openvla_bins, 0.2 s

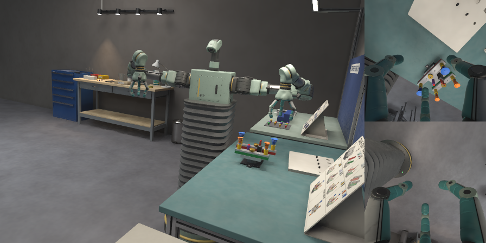R -285 -177 1751, -7 97 23, -94 -15 32, 63, tips 0 -39 147, 34 20 147, -34 20 147. L 551 -31 1489, -7 97 23, 67 22 -71, 100, tips 0 58 146, 50 -29 146, -50 -29 147. Base. Camera 513, 7 -97 -23

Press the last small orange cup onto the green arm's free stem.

done
